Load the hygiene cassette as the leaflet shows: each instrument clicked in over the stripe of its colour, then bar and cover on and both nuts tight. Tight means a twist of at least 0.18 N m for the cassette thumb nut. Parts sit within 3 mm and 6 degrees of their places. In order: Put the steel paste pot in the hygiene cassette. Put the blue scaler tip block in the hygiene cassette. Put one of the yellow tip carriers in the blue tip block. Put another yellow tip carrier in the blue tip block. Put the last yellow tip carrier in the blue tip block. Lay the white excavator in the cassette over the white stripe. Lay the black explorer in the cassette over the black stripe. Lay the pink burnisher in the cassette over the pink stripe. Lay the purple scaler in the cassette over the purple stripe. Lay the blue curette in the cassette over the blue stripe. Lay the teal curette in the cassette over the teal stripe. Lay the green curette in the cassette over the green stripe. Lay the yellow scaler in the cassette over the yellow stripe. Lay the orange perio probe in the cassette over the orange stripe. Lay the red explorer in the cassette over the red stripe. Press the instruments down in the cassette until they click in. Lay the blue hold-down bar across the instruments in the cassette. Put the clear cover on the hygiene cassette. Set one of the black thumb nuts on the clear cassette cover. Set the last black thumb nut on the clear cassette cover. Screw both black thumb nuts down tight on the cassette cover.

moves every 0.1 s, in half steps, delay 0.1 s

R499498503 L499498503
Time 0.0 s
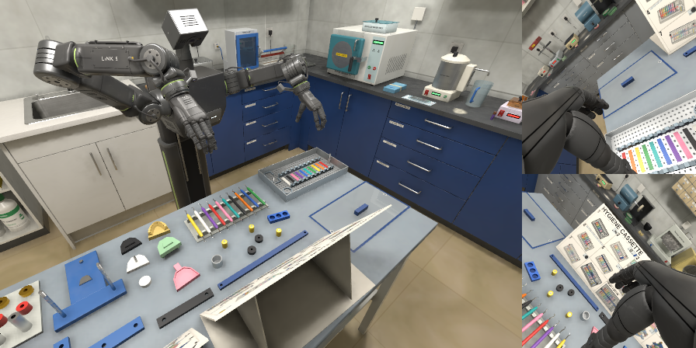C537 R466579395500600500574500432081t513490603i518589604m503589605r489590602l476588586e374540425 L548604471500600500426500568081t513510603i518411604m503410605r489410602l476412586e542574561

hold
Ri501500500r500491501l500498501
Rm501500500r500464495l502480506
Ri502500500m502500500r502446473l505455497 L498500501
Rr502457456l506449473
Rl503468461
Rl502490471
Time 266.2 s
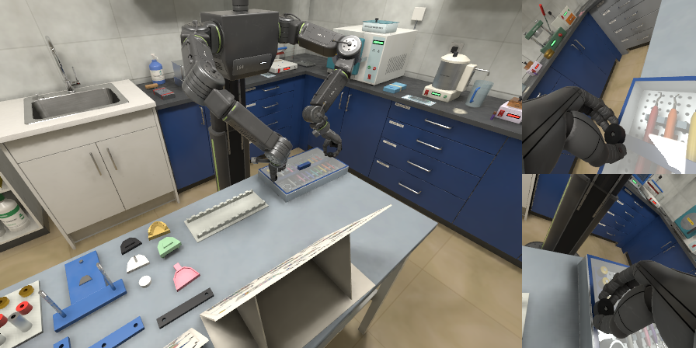C537 R516647446500600499510501600019t513523604i520553605m505555605r492534553l482533548e462555434 L580648487500600500400500510022t513480604i520445605m505447605r492467556l482467550e592553533

R501500502500620500500 L498498501500620500500t501487497i499506498m500505498e548508603
R501500502502628499500m500489496r500500498l500501498 L498498501500626500500t501486496i499507498m500506498r500500498l501500498e546516619
R501500502501630497500 L498498501498630501500t501484495i499509497m499507497r500500498e539516623
R501500502501626497500 L498498501498626501500t502482495i499510497m499508497r500500498l501500498e528518612
R501498502501606497500r500501498l500500498 L499496503497606499500t502480493i499511496m500509496r500500498l500500498e518510586
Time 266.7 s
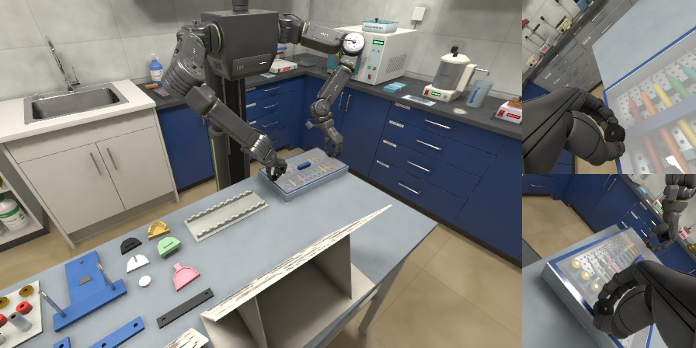C537 R516647446499600499576502565019t512522604i521552605m505554605r492534550l482534545e450550432 L580648487499600501435499576019t512478604i520446605m505447604r492467552l483467547e600554550

R500498500501584497500e519466498 L501496502497584499500t503480494r500500498
R497500499499566498500 L501496502496564502500m500509496r500500498l500500498e507490525
R496500500498556501500 L498496501498554501500r500499498l500499498
R496500500499552503500t504524492m499491497r500501499l500501500e496504500 L498498501498552501500t502484495i498509497m499507497
R498500501500566500500e478526501 L496498502500566500500t501487496i498507498m500505498r500499499
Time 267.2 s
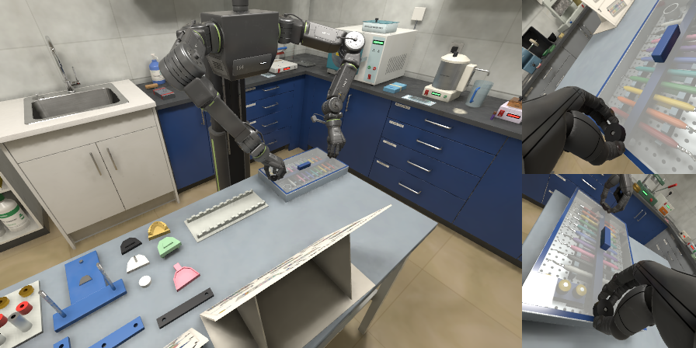C537 R517647446500600500599500513018t512521604i521551605m505554605r492535548l482534543e452543431 L580648487500600501487499599018t513478604i520446605m505448604r492467549l482467544e603553560

R500500500500590500500e462554504 L496498502500590500500i498508498r500499499l500499499
R500500500500610500500e450586511 L497498499498610501500m500506498
R497500499501622502500e455604518 L497496499500622500500t502484495i499509497m500507497r500499499e477458414
R496500500501628502500 L498496501500628500500t503480494i499509497m500508497e477488425
R496502500501630502500 L500498504504630498500t503477493r499499499e478518440
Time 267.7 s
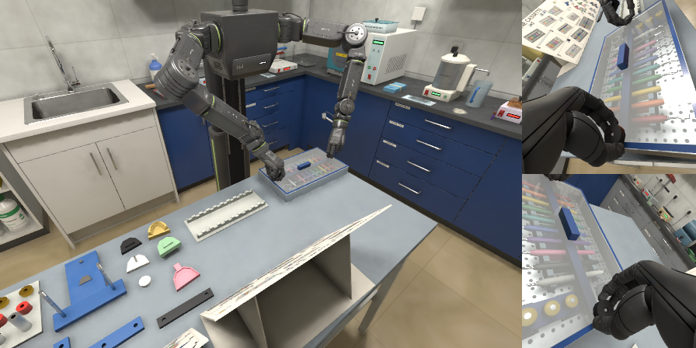C537 R517647446500600500589500455018t512521604i521550605m504553605r492535547l482535543e445553432 L580648487500600499545501589019t512480604i519448605m505449604r492465547l482465543e601545550

R496502500500630500500e550570524 L500500504504630498500m500505498e477542453
R497502503500630500500e603522515 L500500504504630498500e472558458
R495504504500630500500e661458514 L500500504503630497500i499509497m500506497r500499500e468570457
R496502502498630501500e689422521 L500500504503630497500t501479493i499510497e460570450
R495500498495620502500t503521493i497487496m501488495r500501500e669422530 L502500504503618497500
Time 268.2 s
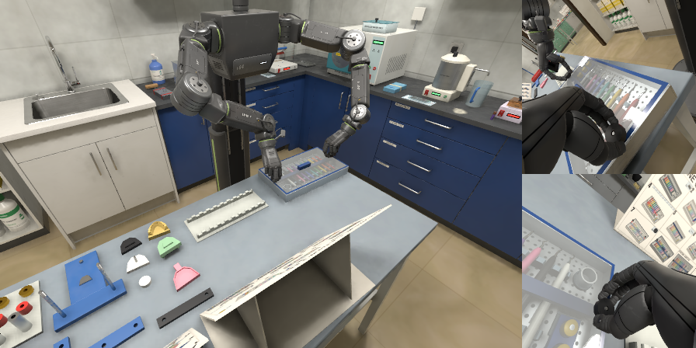C537 R517647446500600503524502403018t512524604i521552605m504555606r492535547l482535543e456562435 L580648487500600499597500523018t513478604i520447605m505448604r491464547l482465542e597551541

R497500497495606502500e627448535 L502500504504602498500
R497500497496576502500e580472528 L500500504502572499500
R497500499498546501500 L499500503502542499500t502482494i498512496m499509496
hold
hold
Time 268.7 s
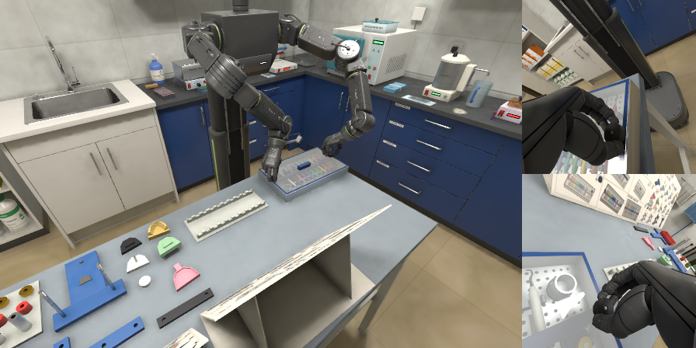C537 R517647445501600500461501408018t514523604i522552606m505554605r492536547l482535543e479552440 L580648487500600500592500460018t511477604i521446605m505447604r491464547l482465542e591558532

Ri496487495m500490496
hold
Rt501520493i497488495m500491496 Lt504483495i498511497m500508497
Rt500509498i499495499m500496499 L499498503t502492498i499505499m500504499
R499500503t501500500i501500500m500501500 Lt500501500i500499500m500499500
R499498503t500499500i500501500 L499496503
Rt500499500i500502500m500502500 Lt500501500i500498500m500498500
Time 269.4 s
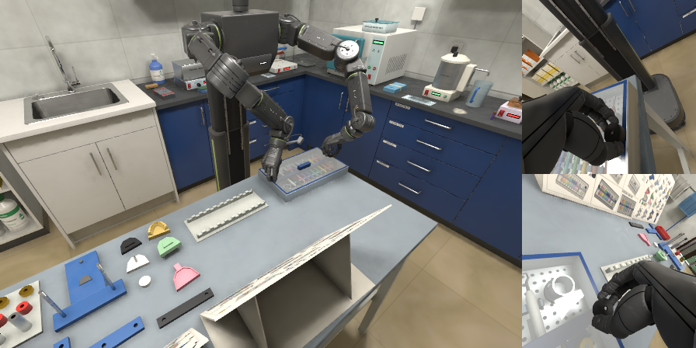C537 R517647445500600500458500409020t514521605i522553606m505555605r492536547l482535543e480551440 L580648487500600500591500458021t511478604i520445606m504446605r491464547l482465542e590558531

R501498502500480500500t499498500i499502500m500502500 L499496503499480498500t500502500i500498500m500498500
R501496502500454500500t499497500i499504500m500504500e498480496 L499496503499454498500t500504500i500496500m500496500
R501496502500420500500t499492500i500513499m500510500r500498502l501498502 L499496503499420498500t501508500i500492500m500491500r500501504l500501503
R499498503500390500500t499494500i499512499r500499503l500499502e447484473 L498496501498390501500t501506500r500501503
R499498503500370500500i499507500m500505500r500498506l500499505e402508462 L498498501498368501500r500502505l500502505
